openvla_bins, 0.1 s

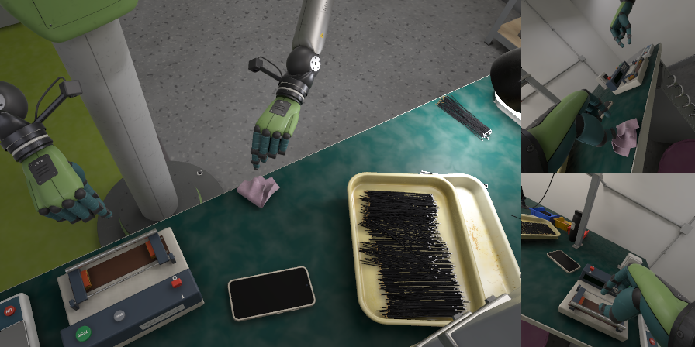R -271 65 671, 32 59 74, 46 59 -67, 9, tips 13 26 124, 21 55 126, 6 45 63, -10 43 56, -22 42 51. L 1 -30 847, -18 86 48, 40 -39 83, 10, tips 15 -31 125, 15 -69 126, 6 -44 74, -10 -40 67, -22 -39 60. Camera 783, 2 -53 -85

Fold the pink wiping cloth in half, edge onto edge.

128 128 128 128 128 128 25 128 128 128 128 128 128 128 128 128 128 128 128 128 128 128 130 129 127 129 142 136 11 129 125 127 129 133 127 128 128 126 128 128 127 128 128 126
